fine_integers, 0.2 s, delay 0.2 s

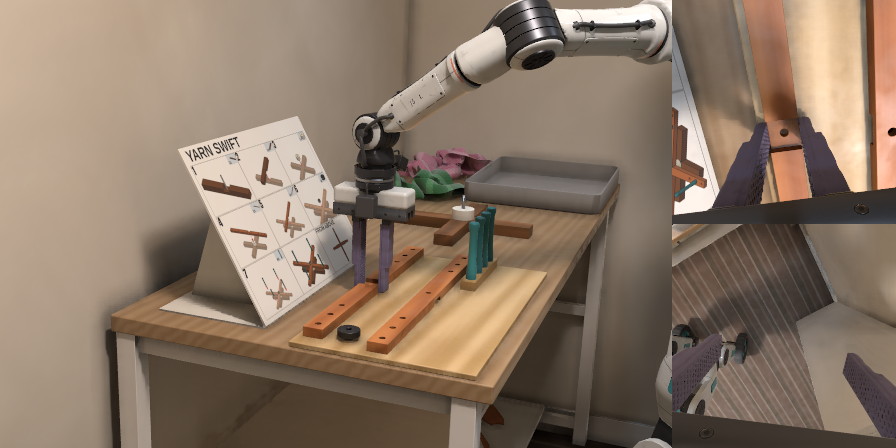R 386 -422 386, 0 0 -100, 0 -100 0, 128. L 290 659 23, 0 0 -100, -81 -59 0, 32. Base. Camera -950 1469 512, 83 -49 -25, -51 -86 2
38579,-42150,38554,-31407,-2,15,12800,28997,65902,2318,28035,-14174,-61,3168,0,0,0

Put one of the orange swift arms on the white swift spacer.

38580,-42149,38555,-31407,-2,15,12800,28965,66053,5829,28031,-14167,-70,2068,1,1,0
